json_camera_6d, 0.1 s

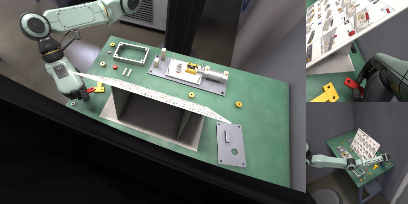R -277 -35 598, 2 42 91, 45 81 -39, 5, tips 22 38 129, 24 70 131, 8 54 75, -13 51 68. Base. Camera 1405, -1 -40 -92
{"arm": {"position": [-0.277, -0.035, 0.598], "rotation": [0.894, -0.413, 0.176, 0.448, 0.806, -0.386], "gripper": 0.005, "thumb": [0.022, 0.038, 0.129], "index": [0.024, 0.070, 0.131], "middle": [0.008, 0.054, 0.075], "ring": [-0.013, 0.051, 0.068]}, "base": [0.000, 0.000, 0.000]}

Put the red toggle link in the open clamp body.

{"arm": {"position": [-0.281, -0.060, 0.591], "rotation": [0.894, -0.416, 0.169, 0.448, 0.805, -0.388], "gripper": 0.000, "thumb": [0.023, 0.042, 0.127], "index": [0.025, 0.065, 0.128], "middle": [0.008, 0.054, 0.075], "ring": [-0.013, 0.051, 0.068]}, "base": [0.000, 0.000, 0.000]}
